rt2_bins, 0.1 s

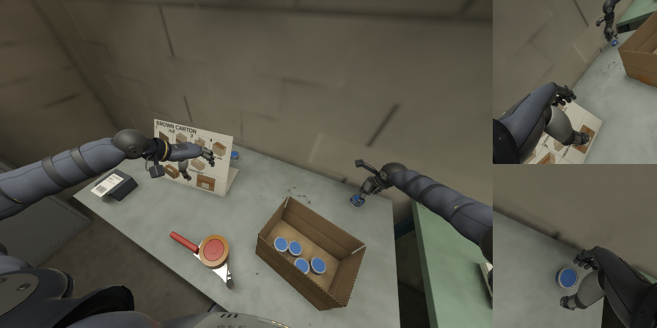R 622 -441 841, -22 14 -97, 83 -50 -26, 76, tips 15 1 124, 21 92 125, 4 93 125, -13 93 122, -28 94 107. L 479 230 1057, 12 -12 -99, -70 69 -17, 75, tips 15 -2 124, 21 -92 125, 4 -92 125, -13 -92 122, -27 -92 108. Base. Head 9 47. Camera 129 13 1496, 67 11 -73, 16 -99 0

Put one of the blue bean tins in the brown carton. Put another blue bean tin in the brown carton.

0 128 128 121 128 128 128 53 128 128 128 128 128 128 128 128 128 128 128 128 128 128 128 128 128 128 128 128 128 55 128 128 128 128 128 128 128 128 128 128 128 128 128 128 128 128 128 128 128 128
